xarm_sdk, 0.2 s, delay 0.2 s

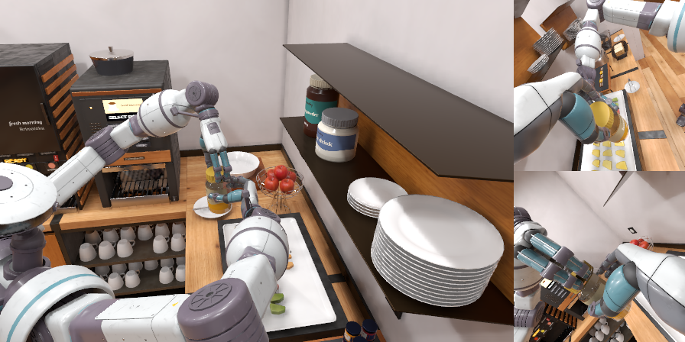R 607 -208 471, -8 98 -18, 100 8 1, 74, tips 20 10 153, 29 105 155, 5 105 154. L 600 -187 535, 1 -2 -100, 43 90 -1, 62, tips 22 -19 153, 30 -100 155, 6 -102 154. Camera -111 -856 1110, 70 50 -51, 58 -81 1
right.set_servo_cartesian([607.3, -207.5, 470.9, 177.7, -79.7, 96.9])
right.set_gripper_position(531)
right.move_thumb(19.8, 10.2, 153.4)
right.move_index(28.8, 104.6, 154.7)
right.move_middle(5.2, 105.3, 154.4)
left.set_servo_cartesian([600.2, -187.5, 535.1, -179.3, 0.7, 154.3])
left.set_gripper_position(440)
left.move_thumb(21.8, -18.7, 153.4)
left.move_index(30.0, -99.8, 154.7)
left.move_middle(6.2, -101.8, 154.1)

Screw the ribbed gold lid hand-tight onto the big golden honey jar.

right.set_servo_cartesian([606.5, -206.7, 472.5, 178.9, -79.9, 95.7])
right.set_gripper_position(426)
right.move_thumb(27.8, 46.2, 148.4)
right.move_index(29.0, 83.2, 152.6)
right.move_middle(5.2, 94.4, 153.4)
left.set_servo_cartesian([599.6, -185.4, 533.9, -180.0, 0.4, 153.8])
left.set_gripper_position(336)
left.move_thumb(23.8, -51.9, 146.3)
left.move_index(29.5, -77.8, 151.5)
left.move_middle(6.7, -89.1, 151.6)
